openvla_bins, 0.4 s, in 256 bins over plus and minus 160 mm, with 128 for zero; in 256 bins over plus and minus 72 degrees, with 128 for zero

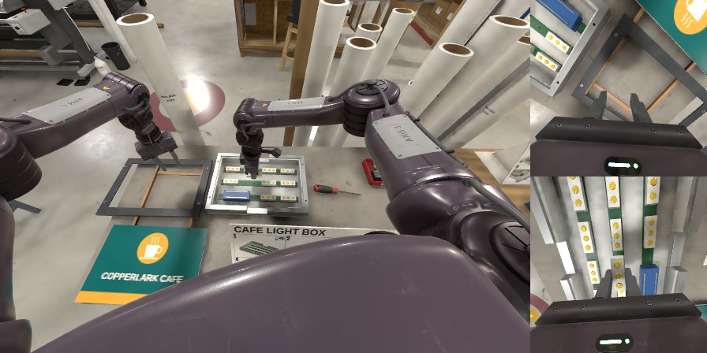R -46 -12 724, 0 54 84, -3 84 -54, 21. L -355 -45 664, 5 61 79, -85 44 -28, 42. Base. Head -17 57. Camera 1572, 0 -54 -84

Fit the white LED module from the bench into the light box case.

111 145 152 128 128 129 1 127 128 128 128 128 128 98 128 128 128 128 128
